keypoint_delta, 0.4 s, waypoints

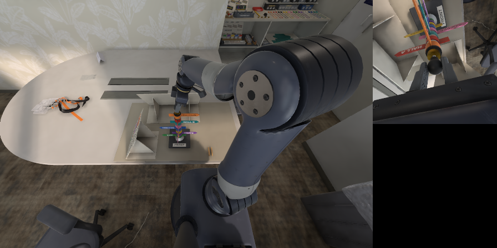R -44 466 412, -26 97 1, -1 0 -100, 29. Base. Head 0 56. Camera 818, 0 83 56, 100 0 0

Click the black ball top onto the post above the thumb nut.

R499503500501500473501499529 B500500500
